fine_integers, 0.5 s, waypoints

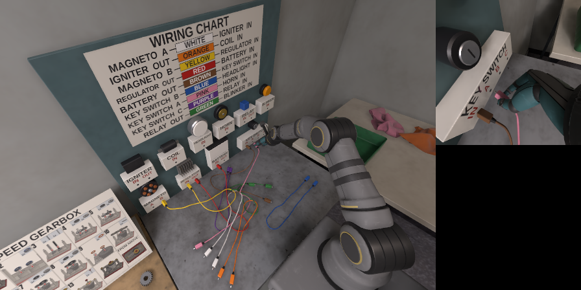R 612 -247 69, 62 42 -67, 5 -86 -50, 3, tips 15 28 104, 13 49 106, 5 38 53. Base. Camera 124 338 800, 60 -41 -69, -63 -77 -8
61220,-24715,6941,-24742,1706,-8732,261,1488,2820,10418,1336,4907,10574,537,3776,5302,0,0,0

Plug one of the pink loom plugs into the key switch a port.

62163,-24917,7018,-24741,997,-8289,2,1403,3720,10121,1416,4104,10272,535,3781,5297,2,0,0
